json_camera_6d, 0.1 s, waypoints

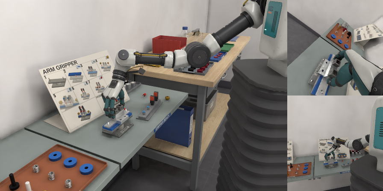R -118 70 1080, 4 92 39, -49 36 -79, 64, tips 15 5 124, 24 83 126, 6 84 125, -10 42 56, -22 42 51. Base. Camera 591, -1 -91 -41
{"arm": {"position": [-0.118, 0.070, 1.080], "rotation": [0.869, 0.159, -0.468, -0.493, 0.355, -0.794], "gripper": 0.064, "thumb": [0.015, 0.005, 0.124], "index": [0.024, 0.083, 0.126], "middle": [0.006, 0.084, 0.125], "ring": [-0.010, 0.042, 0.056], "little": [-0.022, 0.042, 0.051]}, "base": [0.000, 0.000, 0.000]}

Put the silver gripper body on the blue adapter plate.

{"arm": {"position": [-0.117, 0.071, 1.081], "rotation": [0.869, 0.164, -0.467, -0.493, 0.362, -0.791], "gripper": 0.079, "thumb": [0.015, -0.003, 0.124], "index": [0.024, 0.094, 0.126], "middle": [0.006, 0.095, 0.125], "ring": [-0.010, 0.042, 0.058], "little": [-0.021, 0.041, 0.052]}, "base": [0.000, 0.000, -0.001]}
